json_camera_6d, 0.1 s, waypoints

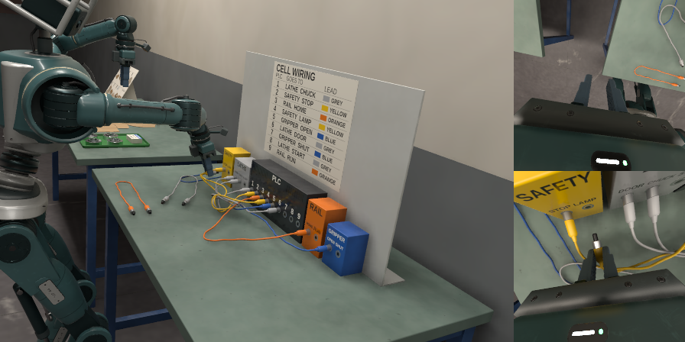R -170 3 1673, 17 89 42, 46 30 -83, 13. L -489 -326 1742, -11 95 29, 47 31 -83, 28. Base. Camera 572, 11 -95 -29
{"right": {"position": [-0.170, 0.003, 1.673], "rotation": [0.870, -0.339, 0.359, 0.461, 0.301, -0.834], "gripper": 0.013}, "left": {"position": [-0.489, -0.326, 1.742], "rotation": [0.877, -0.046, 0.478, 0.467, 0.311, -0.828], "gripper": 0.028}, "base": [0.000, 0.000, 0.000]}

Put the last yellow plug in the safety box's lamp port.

{"right": {"position": [-0.149, 0.002, 1.685], "rotation": [0.860, -0.349, 0.372, 0.478, 0.299, -0.826], "gripper": 0.000}, "left": {"position": [-0.489, -0.326, 1.742], "rotation": [0.876, -0.044, 0.481, 0.469, 0.312, -0.826], "gripper": 0.028}, "base": [0.000, 0.000, 0.000]}
